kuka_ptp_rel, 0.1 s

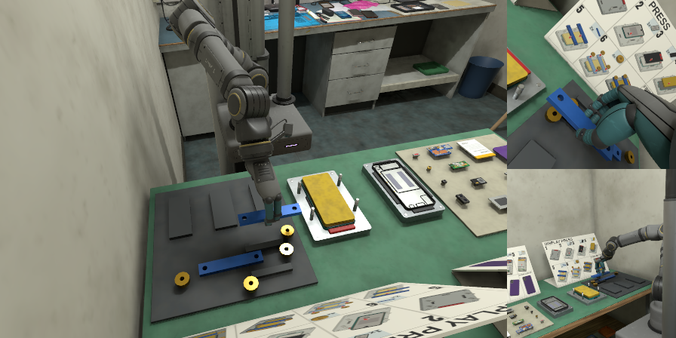R joints 70 38 77 103 -58 38 29, 549 -66 881, 0 -1 -100, 100 -1 0, 19, tips 13 24 104, 18 56 105, 3 56 105. Torso joints 419. Base. Camera 921 -167 1337, -74 14 -66, 22 97 -4

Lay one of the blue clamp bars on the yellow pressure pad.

PTP_REL {A1 -3.21, A2 -1.66, A3 -0.85, A4 0.62, A5 -0.50, A6 0.04, A7 3.73}
GRIP(4.3)
